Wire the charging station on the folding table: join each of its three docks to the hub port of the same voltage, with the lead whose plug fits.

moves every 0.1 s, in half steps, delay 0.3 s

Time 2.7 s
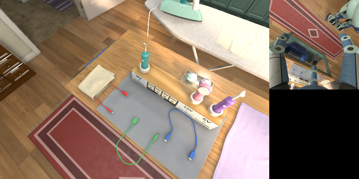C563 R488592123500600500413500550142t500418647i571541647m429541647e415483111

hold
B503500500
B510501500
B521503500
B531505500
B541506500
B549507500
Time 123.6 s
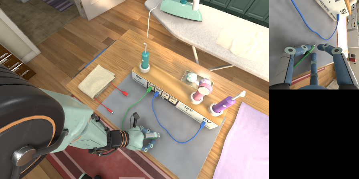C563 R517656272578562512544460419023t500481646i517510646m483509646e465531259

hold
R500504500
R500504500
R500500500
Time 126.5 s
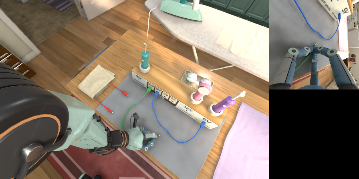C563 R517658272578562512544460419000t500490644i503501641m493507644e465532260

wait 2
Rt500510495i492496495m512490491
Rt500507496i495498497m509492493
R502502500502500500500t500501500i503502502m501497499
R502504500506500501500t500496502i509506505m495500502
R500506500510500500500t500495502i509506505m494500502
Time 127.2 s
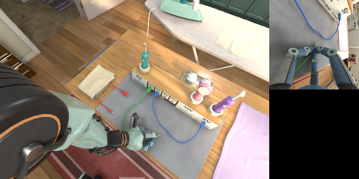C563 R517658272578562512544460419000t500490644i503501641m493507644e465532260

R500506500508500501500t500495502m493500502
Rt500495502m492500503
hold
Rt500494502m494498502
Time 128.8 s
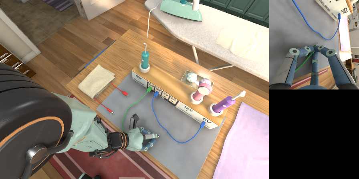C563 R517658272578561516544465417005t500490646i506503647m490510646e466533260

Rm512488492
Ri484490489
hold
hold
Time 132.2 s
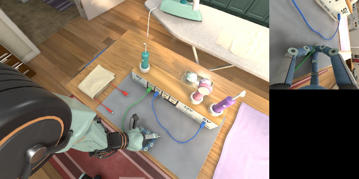C563 R517658272578561516544465417009t500487646i510506645m490508646e466533260

Rt500503499
Ri499499500
hold
Rm502496499
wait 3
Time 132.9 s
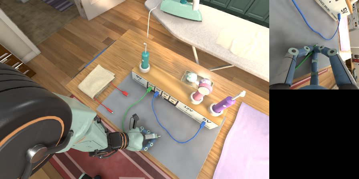C563 R517658272578561516544465417005t500488646i506503644m491508645e466533260

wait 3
R502500500
R500496500
R500492498
R500490498t500503499
R500490500m502498499
hold
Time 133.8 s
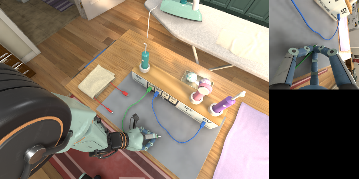C563 R517657272578561516544465417003t500489645i506503644m491506645e466532259

R498498500t500498502i504503503m498501502
Rt500498501i504503502
Rt500498501
hold
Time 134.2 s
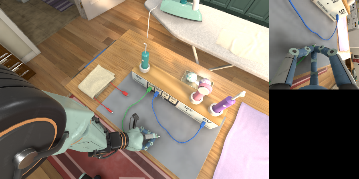C563 R517656272578561516544465417003t500490646i507504645m491505645e466530259

Rt500497500i503501500m498501500
R500500500499500496500t500496500i504502500m497502500
R502500500500500490500
R502502500502500486500
R500502500502502484500
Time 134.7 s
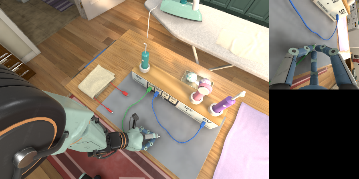C563 R517656272578560516544465417011t500486646i512507646m489506647e466531259

R500502500500502484500
R500502500500500486500
R500502502500500490500
hold
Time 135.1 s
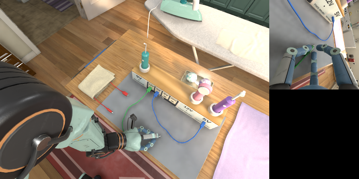C563 R517656272585551515539461417015t500484646i514508646m487507647e464537263

hold
hold
hold
R500502500
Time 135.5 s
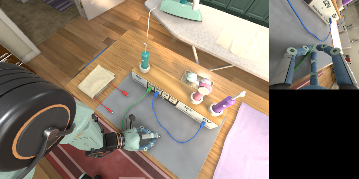C563 R517656272587547515537459417015t500484646i514508646m487507647e464539264

R500504500
hold
R500502500
R500504500
R500504500
R500504500
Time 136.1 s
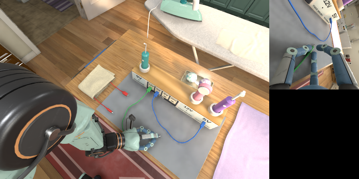C563 R517656272587547515537459417015t500484646i514508646m487507647e464540265

hold
R500504500
hold
R500504498m499500500
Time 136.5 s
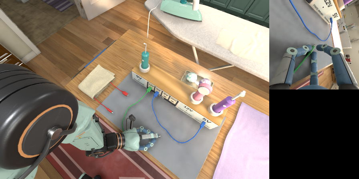C563 R517657272587547515537459417015t500484646i514508646m487508647e464541265

R502504498
R502504500
R500500500m496500501
hold
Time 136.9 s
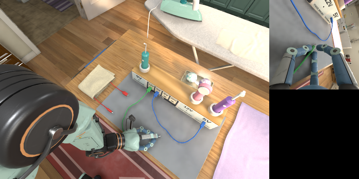C563 R517658272587547515537459417014t500484646i514508646m489508646e464541265

Rm495500501
hold
Rm495500501
Rm494500502
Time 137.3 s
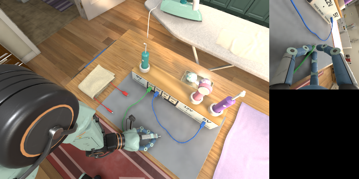C563 R517657272587547515537459417014t500484646i514508646m489508646e464541265

R502502500
hold
R502504500m494499502
R502506500m493499502
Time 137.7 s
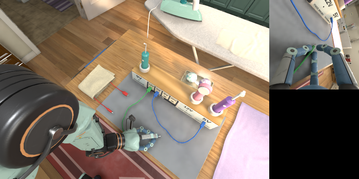C563 R517657272587547515537459417015t500484646i514508646m488508646e464541265

hold
hold
Rt500504500i497498500m498497502
Ri496498500m501497501
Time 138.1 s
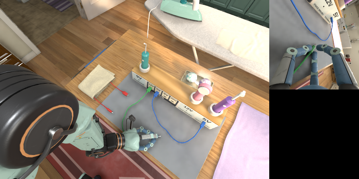C563 R517658272587547515537459417014t500485646i514508646m489508646e464541265

Rt500505500i496498500m502497500
Rt500501499i499499499
Rt500504497i495497497m505494496
Rt500507496i492495495m509491494
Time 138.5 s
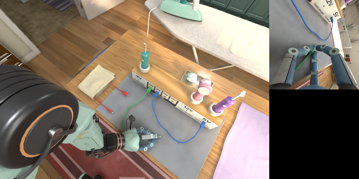C563 R517658272587548515537459417009t500488647i511506646m491508647e464541265

R502502502t500509496i491495494m510491493
Rt500507497i495497497m508493495
Rt500506498i498499499m506493496
Rt500502499i502502502m502495498
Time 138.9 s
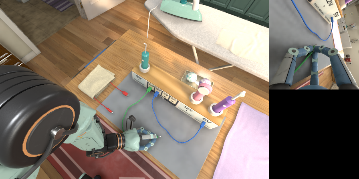C563 R517658272587547515537459417002t500489645i505502643m493507646e464541265

hold
hold
hold
Rm502495498
Ri501501500
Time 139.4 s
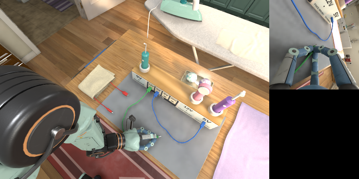C563 R517658272587547515537459417005t500489646i507504644m493508646e464542265

hold
Rt500502499
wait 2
R502500500m501496499
R502498500
R500494500
R500494500
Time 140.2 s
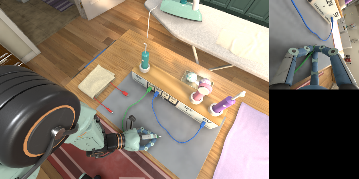C563 R517658272587547515537459417005t500488646i508504644m493508646e464542265

R500492500
R500492500
hold
hold
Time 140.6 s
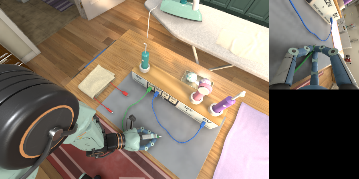C563 R517657272587547515537459417005t500488646i508504644m492507646e464540265

hold
R507494503500496498500
R515488506500490498500
R519488505500488500500
R521490505500488500500
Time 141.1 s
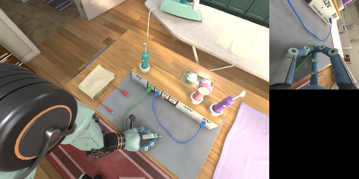C563 R518656272587547516537459417005t500488646i508504644m492507646e465539264

R519492505500486500500
R519492505500486500500
R521494505500486500500
R523494505500486500500
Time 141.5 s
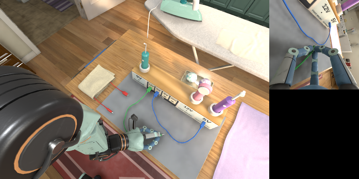C563 R522654274585547523544458420005t500488646i508504644m492507646e469537260

R523492505500486500500
R521492505500486500500
R521494507502484502500
R519496507502486502500
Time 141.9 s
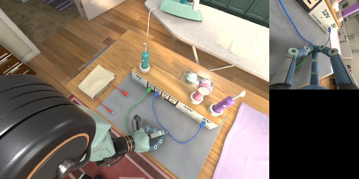C563 R526652275583547531552458426005t500488646i508504644m492507646e475536256

R519496507500486500500
R521496505500486500500
R521496507500484500500
R520498509500484500500
